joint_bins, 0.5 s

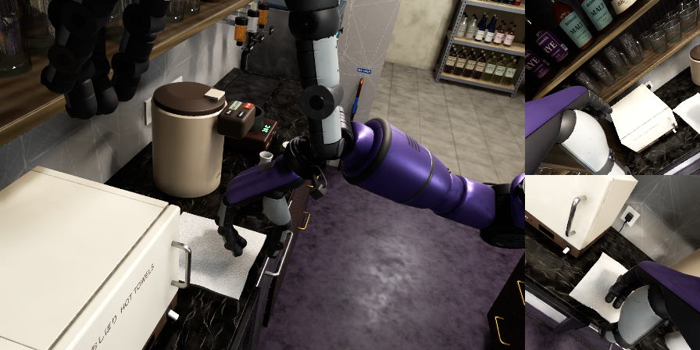R joints -1 29 -3 122 23 -86 17, 588 -450 981, -14 0 -99, 99 0 -14, 52, tips 26 43 218, 42 121 219, 11 121 219, -17 70 115, -37 69 104. L joints 113 14 -81 117 -101 101 -80, 561 -38 1507, 0 0 -100, -100 0 0, 168, tips 26 18 216, 37 -182 218, 7 -183 219, -22 -184 213, -49 -181 180. Torso joints 740. Camera 442 299 1671, 17 -82 -54, -95 -28 12

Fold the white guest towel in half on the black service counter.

126 127 127 124 127 133 127 83 128 127 128 128 129 128 128 128 128 128 128 128 128 128 128 128 128 128 128 128 128 128 255 128 128 128 128 128 128 128 128 128 128 128 128 128 128 128 128
